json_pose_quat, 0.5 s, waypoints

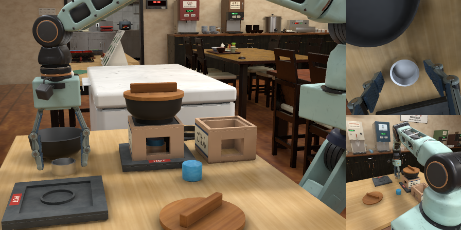R 651 -220 33, 0 0 -100, -98 18 0, 81. Base. Camera 773 691 332, -38 -90 -22, -92 39 -1
{"arm": {"position": [0.651, -0.220, 0.033], "rotation": [0.001, 0.642, -0.767, 0.000], "gripper": 0.081}, "base": [0.000, 0.000, 0.000]}

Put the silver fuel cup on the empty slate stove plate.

{"arm": {"position": [0.652, -0.220, 0.032], "rotation": [0.000, 0.642, -0.767, 0.000], "gripper": 0.044}}
